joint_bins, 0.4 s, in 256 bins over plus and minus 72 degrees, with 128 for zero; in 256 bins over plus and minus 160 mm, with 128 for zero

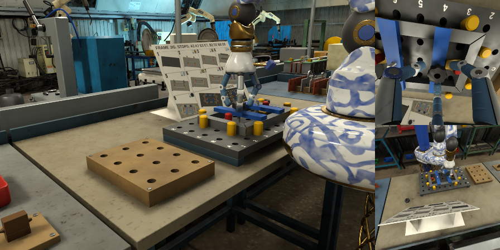R joints 41 14 -2 135 1 31 -66, 292 -216 101, 0 0 -100, 92 38 0, 56, tips 0 -36 147, 31 19 147, -31 18 147. Torso joints 594. Base. Camera 432 638 298, 2 -96 -29, -100 -1 -2

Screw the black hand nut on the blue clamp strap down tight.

143 128 144 128 121 128 57 101 128 128 128 128 128 128 128 128 128 128 128 128 128
